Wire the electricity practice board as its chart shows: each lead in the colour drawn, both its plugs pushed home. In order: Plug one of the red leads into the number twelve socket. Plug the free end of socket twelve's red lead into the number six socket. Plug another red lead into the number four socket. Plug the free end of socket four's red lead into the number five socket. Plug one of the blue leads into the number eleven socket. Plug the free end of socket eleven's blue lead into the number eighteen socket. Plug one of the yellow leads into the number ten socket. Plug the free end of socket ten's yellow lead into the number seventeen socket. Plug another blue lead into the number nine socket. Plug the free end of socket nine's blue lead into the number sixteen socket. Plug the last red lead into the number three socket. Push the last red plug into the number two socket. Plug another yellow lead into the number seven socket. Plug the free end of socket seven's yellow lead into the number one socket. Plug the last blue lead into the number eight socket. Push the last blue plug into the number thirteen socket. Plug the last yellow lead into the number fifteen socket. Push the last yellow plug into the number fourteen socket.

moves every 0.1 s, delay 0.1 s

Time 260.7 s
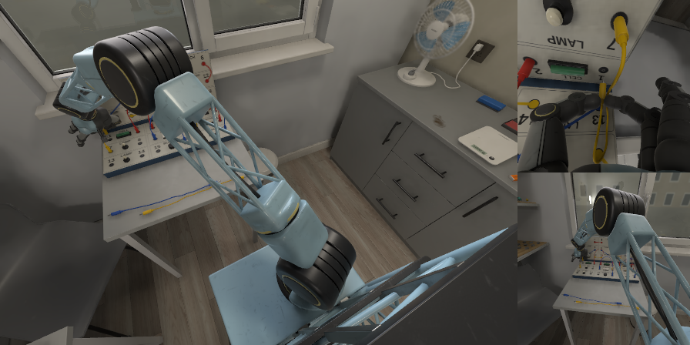C553 R336649419463581546418494444004t500483659i530596676m500510661r470602674e453544337

hold
hold
R500503499500500499500
R500506498500500498500
R500506498500500498500
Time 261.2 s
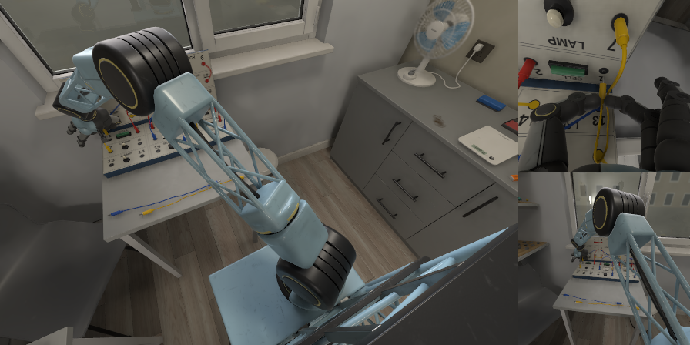C553 R336650419464581546418495444004t500483659i530595677m500510661r470608671e453544336

R500503499
R500501500
hold
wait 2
R500501500
Rm500491495
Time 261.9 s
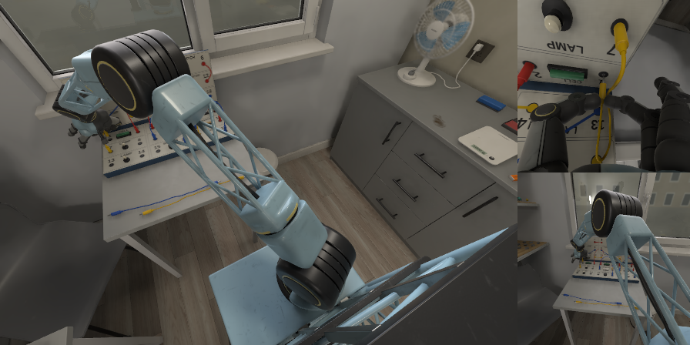C553 R336651419465582546418496444004t500483659i530595677m500510661r470608671e452545336

R501502500t500507496
Rm500489494
Rt500509495m500488493
R500502499m500486492
R501502498t500510494m500485491
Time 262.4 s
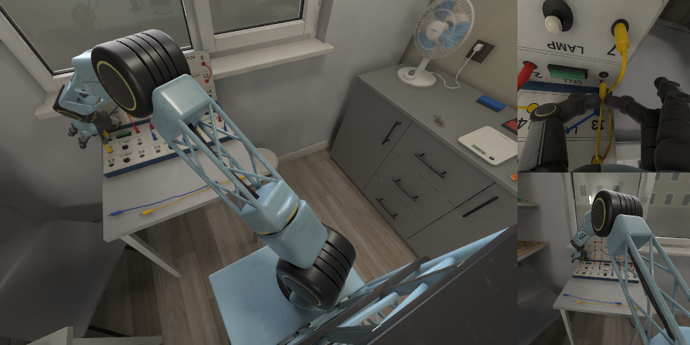C553 R337651419465582546418496444004t500483659i530595677m500510661r470608671e452545336

Rt500511493m500483490
R501502499
R501502499
R501502498
R501502498
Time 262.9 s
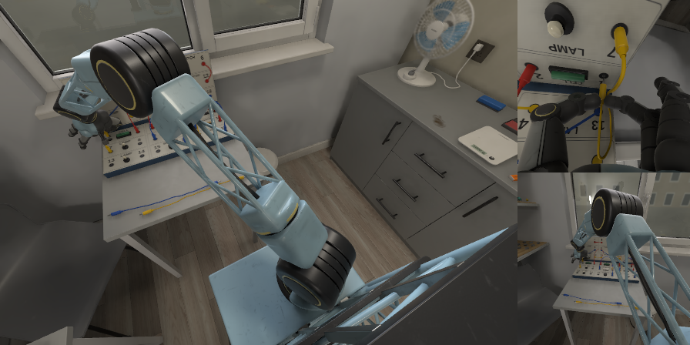C553 R337651418465582546418496444003t500483659i530595677m500510661r470608671e452545336

R502502497
R502502496
R502502496
R502502497
R502503496
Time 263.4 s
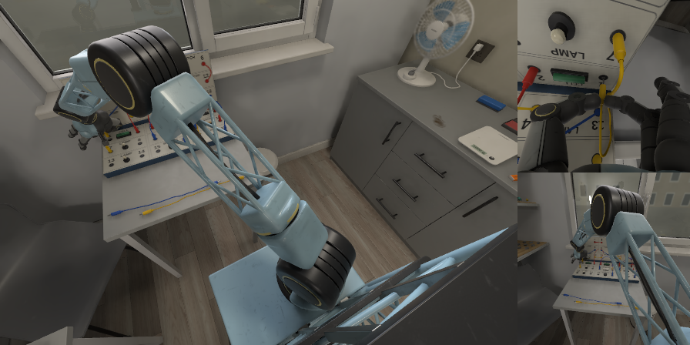C553 R338651416465582546418496444004t500483659i530595677m500510661r470608671e452543335

R501502496
R501502496
R501502497
R501502498
hold
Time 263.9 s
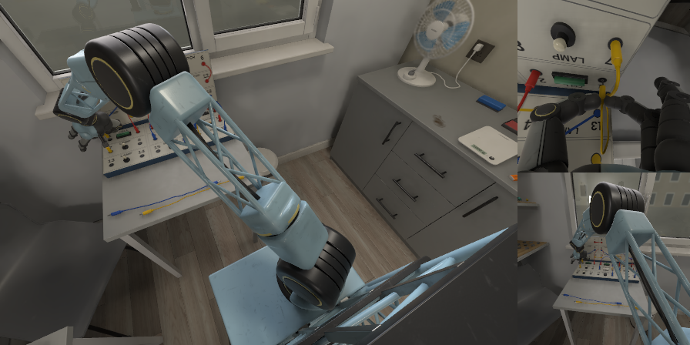C553 R339651415465582546418496444004t500483659i530595677m500510661r470608671e453542333

hold
R500503501498500499500
R500504502495501498500
R500504503490502495500t500511494m500484491
R499504503486503492500
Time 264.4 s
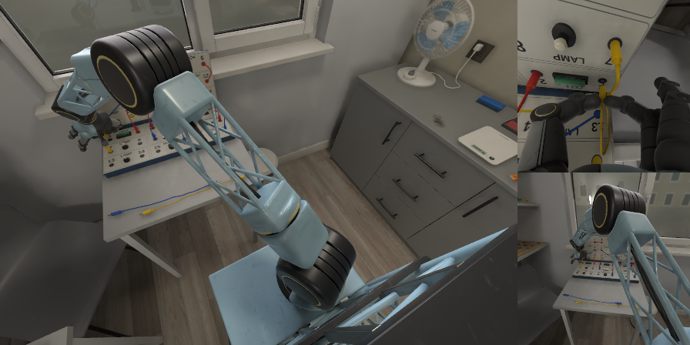C553 R339651415467585542417496445004t500484659i530594677m500510661r470608671e453543336

R499504504483503490500
R499505503482503490500
R499505502485503492500
R499505501489502494500
R500505501493501496500
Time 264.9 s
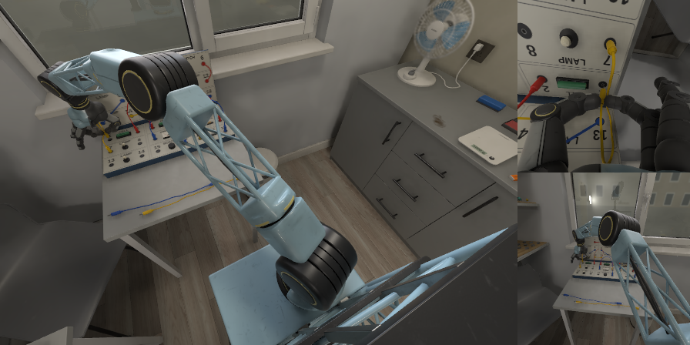C553 R338651415483597519413495450004t500484659i530594677m500510661r470608671e450558349

hold
R500505500
hold
hold
R501502499
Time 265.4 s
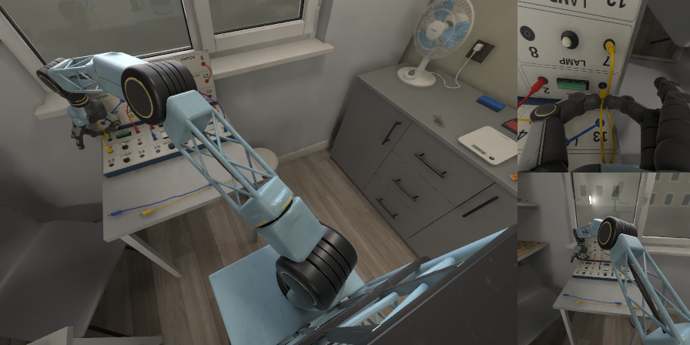C553 R338651416485598515413495451004t500484659i530594677m500510661r470608671e448563351

R502500498
R502500498
Rt500509495m500486492
Rt500507496i500499500m500490494
Rt500506496m500492495
hold
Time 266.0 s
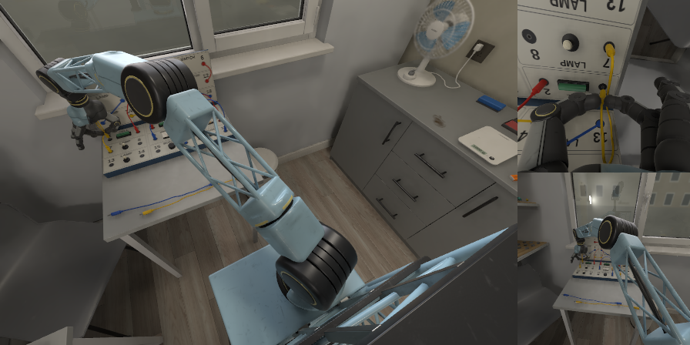C553 R339651415486598515413495451004t500484659i530593677m500511661r470608671e449562350

Rt500506497i500501500
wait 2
R501499500499500499500
R501497498498500497500
R501497498498500496500
hold
R500501501
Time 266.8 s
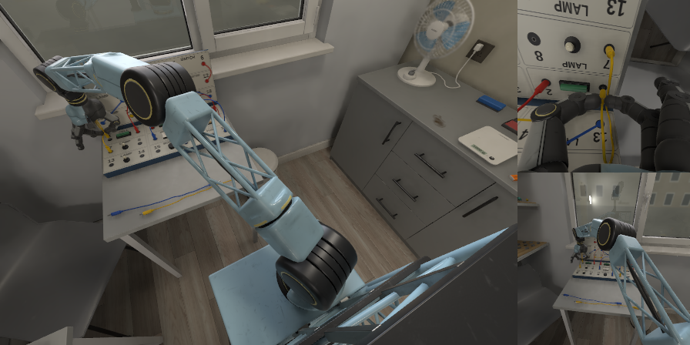C553 R340650414489599513413497451004t500484659i530595677m500511661r470608671e447564350

R499503502
R498505502
R499504501
R499503501
R498504501
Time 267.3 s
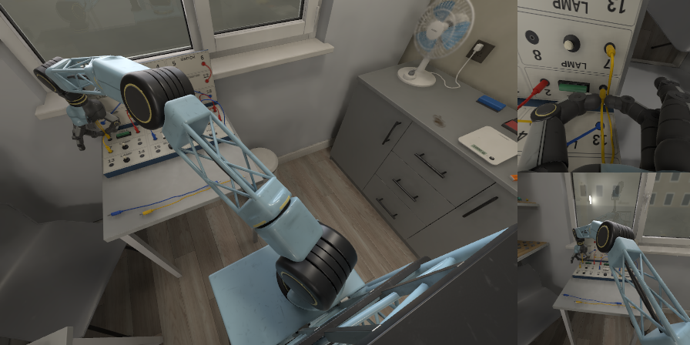C553 R339652415490599513413497451004t500484659i530595677m500511661r470608671e446566351

Rm500491495
Rt500507496m500489494
R500501500t500508495m500488493
Rt500507496m500489494
Rt500508496m500488494
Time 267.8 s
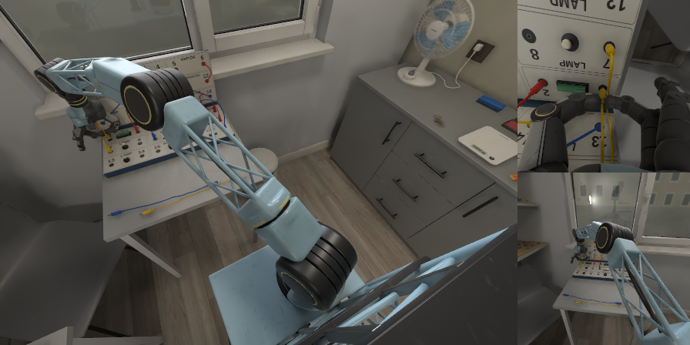C553 R339653415490599513413497451004t500484659i530595677m500511661r470608671e446567351

R500502500t500511494i500501499m500483490r500501499
R499505500t500514491m500479486
R499507500t500515491m500477485
R499510500
R500512500r500503498
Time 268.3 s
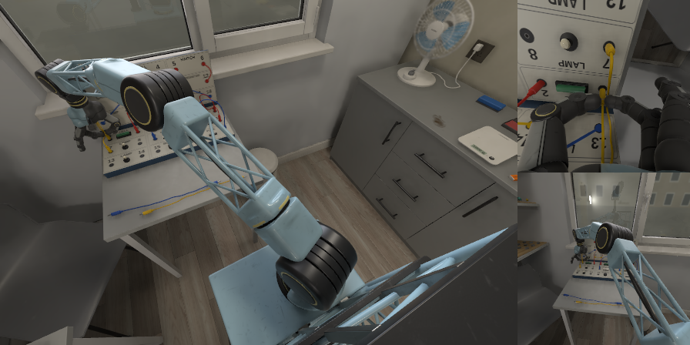C553 R338654415490599513413497451004t500484659i530595676m500511661r470604673e445568351

R500513500
R500511500
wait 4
Ri500499501
hold
hold
R500508500t500512492i500502499m500480487r500505496
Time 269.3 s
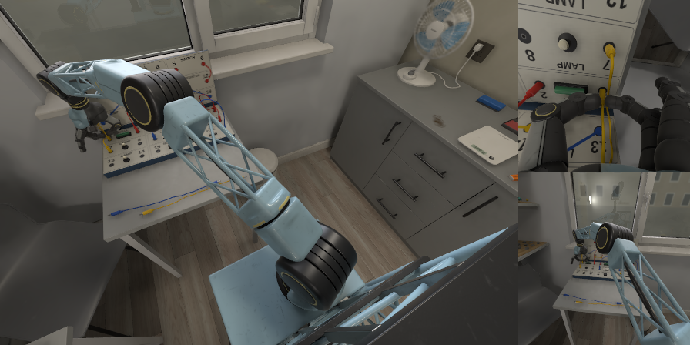C553 R338655415489599513413497451004t500484659i530595676m500511661r470604673e445568351

R500507500t500501498i500514492m500495494
R500503500t500490500i500520489m500511498r500514490
R500499500t500486500i500526483m500517500r500522483
R500489500t500484501i500517488m500520502r500520484
R500478500t500490500m500512501r500511491
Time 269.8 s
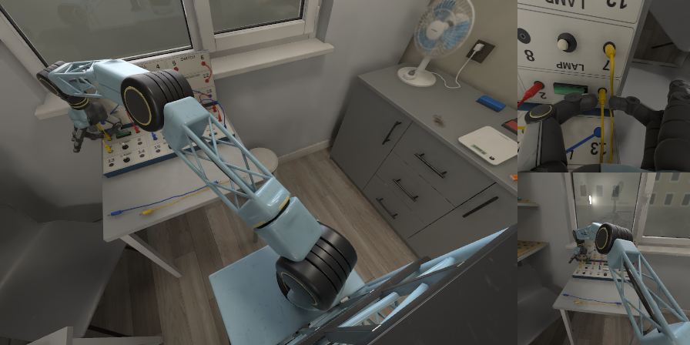C553 R338655415490599513413497451023t500475658i530617663m500521659r470618663e445568351

R502463498499500501500t500496499i500505496m500504500r500505496
R504451494t500499500r500504496
R509448482498500501500r500502498
R513456468497500500500i500502498r500502498
R518470457496500498500r500503497
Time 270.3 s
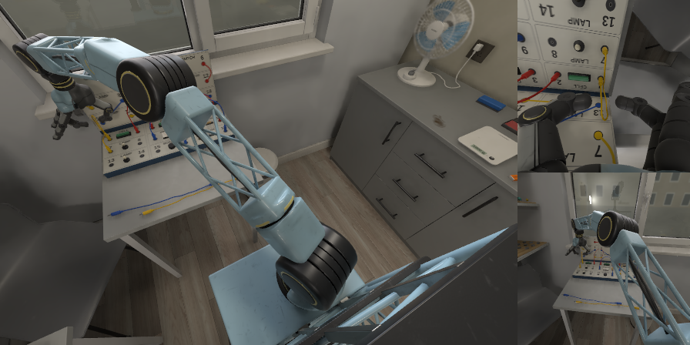C553 R341633410488599511413495451037t500469658i530623659m500529660r470622659e450558348

R522483449495500497500
R524495443495500497500i500503497
R525501440495500497500e524466482
R525504439494500497500
R525504444494499496500
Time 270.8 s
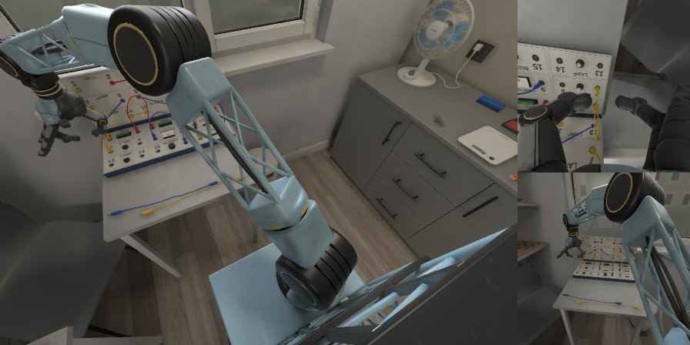C553 R353627380492600504413495451037t500469658i530622659m500529660r470622659e462536337

R520502454495499497500r500504496
R514503467496500498500
R508503483
hold
R500500499499500499500
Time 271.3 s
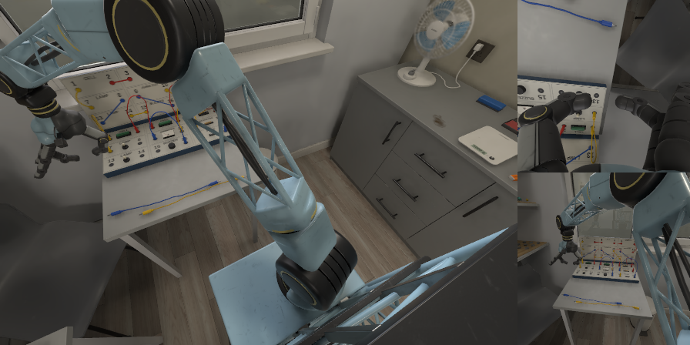C553 R361628362495600498413495451037t500469658i530622659m500529660r470622659e470526330

hold
hold
hold
R503504496500493500500t500504500i500502498m500497501r500503498
R506508490500484500500t500505500m500495501
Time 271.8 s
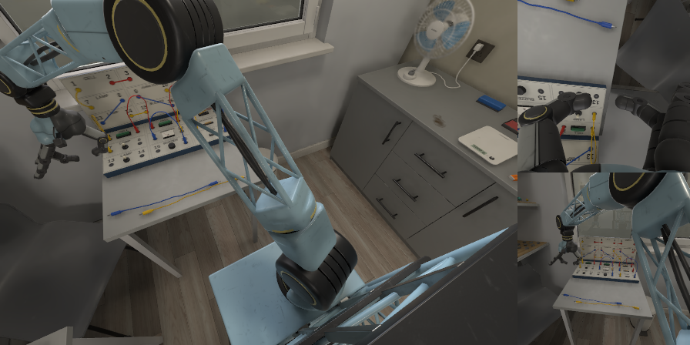C553 R361628362496600497413495450037t500469658i530622659m500529660r470622659e470527331

R510513483499472500500t500505500m500495500
R514517477499461501500t500504500i500503497m500494500
R516521472499455501500m500495500
R517522469500453500500t500503500m500496500
R517524468499453500500t500503500
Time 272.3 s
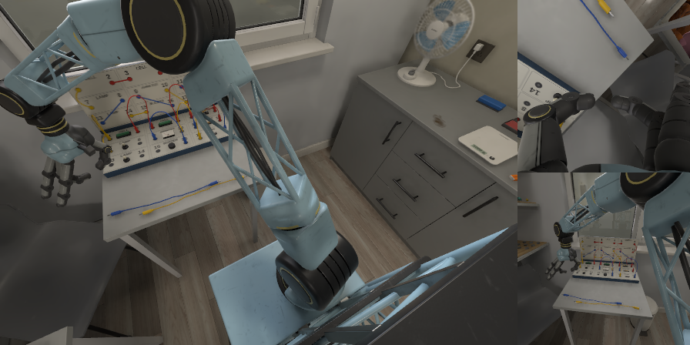C553 R367637350498600494462494408024t500474658i530621660m500521660r470625657e474526334

R517525469499454500500t500499499
R516529472499461500500t500501498i500503498m500496498r500498502
R514532474499470500500t500501500i500504496m500499500r500501500
R510529481499482500500t500501500m500499500r500500501
R506522488500491500500t500502501m500502501r500500499
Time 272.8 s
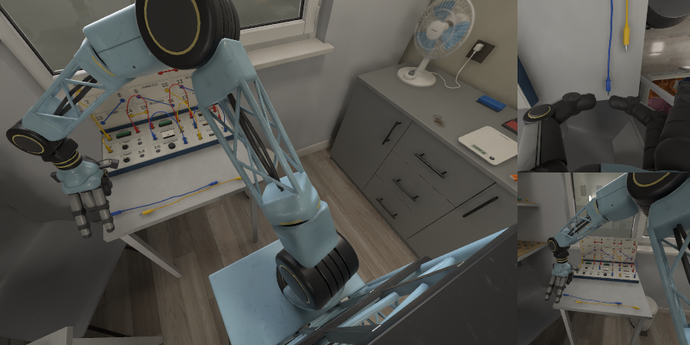C553 R376653335502600494532493406019t500476658i530623659m500518660r470625657e476527338

R503512494t500502500
Rm500501500r500501499
hold
hold
hold
R501507500
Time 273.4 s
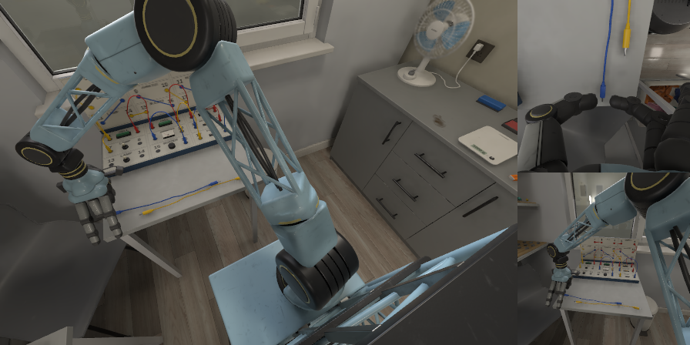C553 R377657333502600494537493407018t500478658i530625657m500520660r470625656e475529339

R502514499
R502520499
R502522499
R501518499
R500511499500500500500
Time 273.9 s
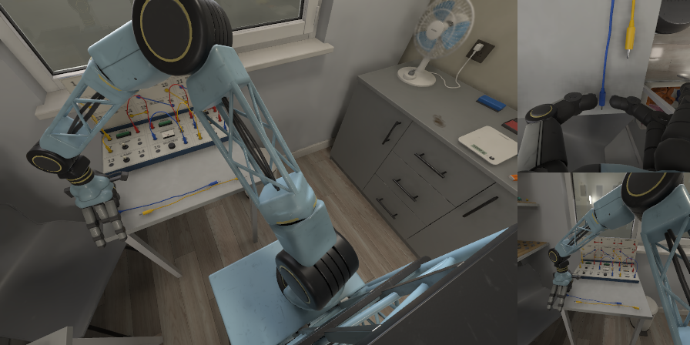C553 R378665333503600494537493407018t500478658i530625657m500519660r470625657e472532341

R501505500
hold
hold
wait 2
Rt500503500m500497500
Rt500505500m500495500
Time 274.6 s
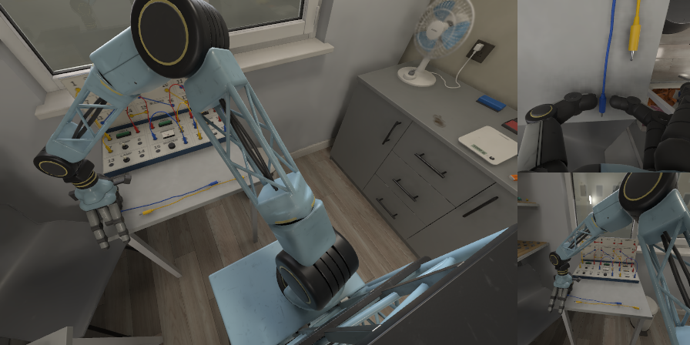C553 R378668333503600494537493407018t500478658i530625657m500519660r470625657e471533342

hold
Rt500504500m500495500
Rt500504500m500495500
Rm500495500
Rt500499500m500499500
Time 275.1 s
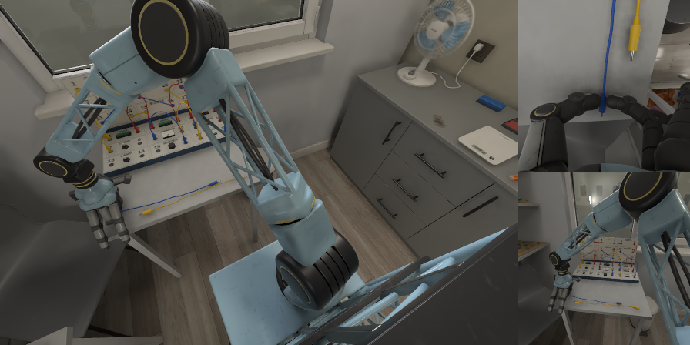C553 R378668333503600494537493407006t500483658i530625657m500513660r470625657e471533342

Rt500501498i500498502m500496497r500498502
Rt500504497i500494505m500492495r500493506
Rt500507496i500493506m500489494
Rt500505497i500492506m500492496r500492506
Rt500507497i500492506m500491496r500492506
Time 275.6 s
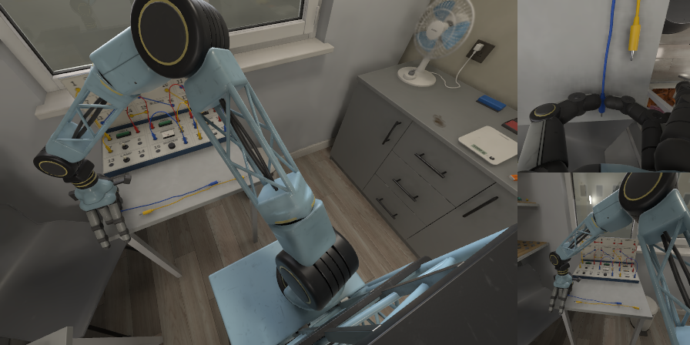C553 R378668333503600494537493407004t500484658i530619661m500511659r470619662e471533342

Rt500507496i500492506m500490495r500492506
Ri500492505r500492505
Rt500507496i500492505r500492505
Ri500492505r500492505
R500498500i500492505r500492505
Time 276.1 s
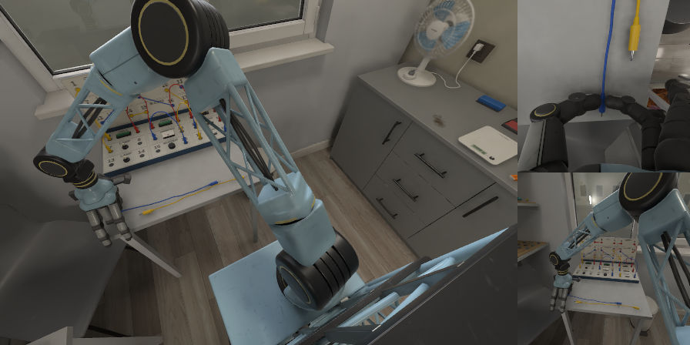C553 R378668333503600494537493407004t500484658i530608669m500511660r470607670e471533342

R500493499i500492505r500492505
R498485497500505500500i500491504r500493504
R495475494500513499500
R491469489500523498500
R489467483499535497500
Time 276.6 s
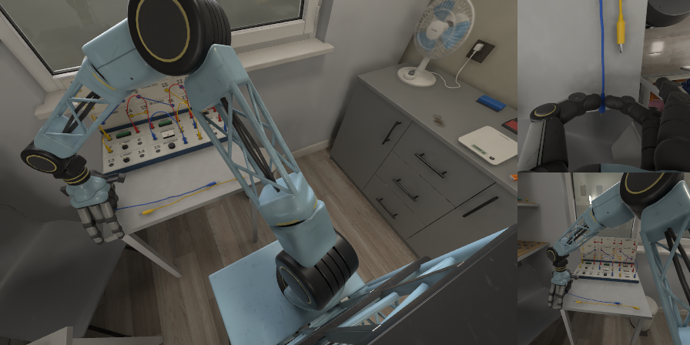C553 R376660331503600493524493403004t500484658i530596676m500511660r470598675e472530339

R489467482499542496500
R491469486498544495500
R496477501496540494500
R504487521493534492500
R512497541490528490500
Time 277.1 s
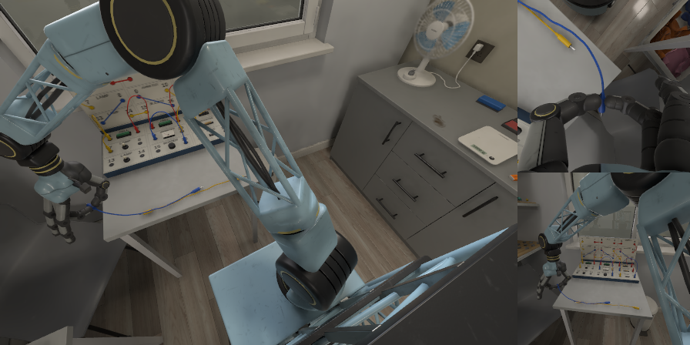C553 R373645326505599487451491414004t500484658i530595676m500511660r470597676e472524327

R519504556487522490500
R522508563485519491500
R523509566484519492500
R521512563483517492500
R519518560483514494500
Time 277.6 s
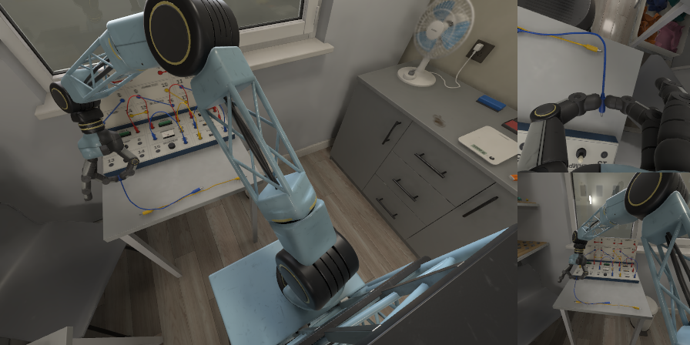C553 R383647356510591459418484444004t500484658i530595676m500511660r470597676e474534345

R515524551485510495500
R511526537488505497500
R505524522492502498500
R502517510
R501509503
